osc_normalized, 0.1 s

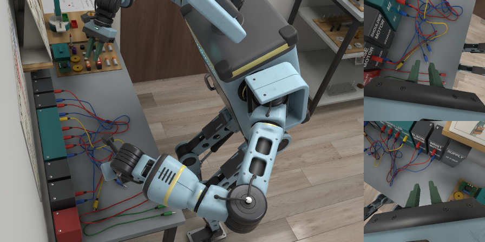R 482 -274 184, 38 33 -86, 66 -75 1, 23. L 498 212 124, 0 -49 -87, -99 -11 6, 23. Base. Camera 668 898 1110, -32 -62 -72, -94 33 13

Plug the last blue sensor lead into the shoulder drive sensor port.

[0.000, 0.000, 0.000, 0.000, 0.000, 0.000, 0.58, -0.039, -0.020, 0.000, -0.002, 0.017, -0.308, 0.59, 0.000, 0.000, 0.000]
